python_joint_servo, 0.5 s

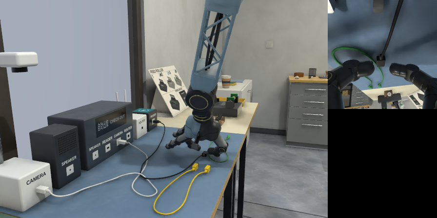R joints -21 56 -43 121 8 12 7, 566 -287 22, -5 -54 -84, 94 -31 14, 25, tips 0 -26 158, 30 124 157, 0 22 160, -30 122 160. Torso joints 505. Camera 603 678 382, 11 -97 -21, -99 -11 -1
arm.servo_j([-0.367, 0.976, -0.753, 2.109, 0.131, 0.202, 0.114])
arm.gripper.move(0.025)
arm.move_thumb(0.000, -0.026, 0.158)
arm.move_index(0.030, 0.124, 0.157)
arm.move_middle(0.000, 0.022, 0.160)
arm.move_ring(-0.030, 0.122, 0.160)
torso.move(0.505)

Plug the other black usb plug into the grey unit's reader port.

arm.servo_j([-0.360, 0.991, -0.742, 2.104, 0.136, 0.190, 0.118])
arm.gripper.move(0.024)
arm.move_thumb(0.000, -0.025, 0.158)
arm.move_index(0.030, 0.127, 0.156)
arm.move_ring(-0.030, 0.122, 0.159)
